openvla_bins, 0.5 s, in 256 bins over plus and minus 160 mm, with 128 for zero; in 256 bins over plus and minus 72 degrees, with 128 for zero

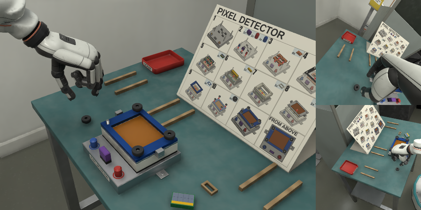R -203 -37 910, 2 80 59, 96 -18 22, 23, tips 22 35 177, 21 98 178, 9 61 105, -14 57 94, -30 56 84. Base. Camera 611, -2 -81 -59

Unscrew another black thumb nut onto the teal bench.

147 116 114 128 157 149 43 128 128 128 128 128 128 128 128 128 128 128 128 128 128 128 128 128 128
